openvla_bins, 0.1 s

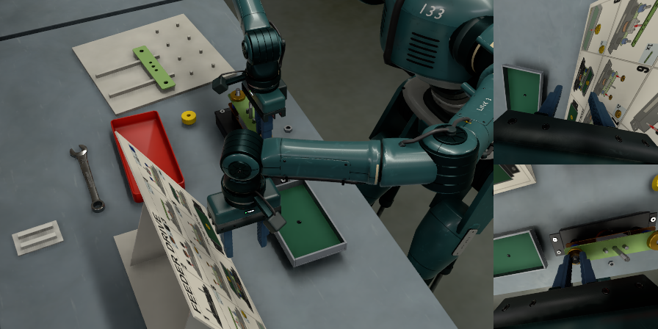R 35 -69 1540, 3 72 69, -39 -63 67, 16. L -2 134 1274, 2 71 70, -93 27 -25, 50. Base. Camera 1128, -2 -72 -69

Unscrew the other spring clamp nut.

128 128 128 127 95 98 0 128 128 128 128 128 128 117 128 128 128
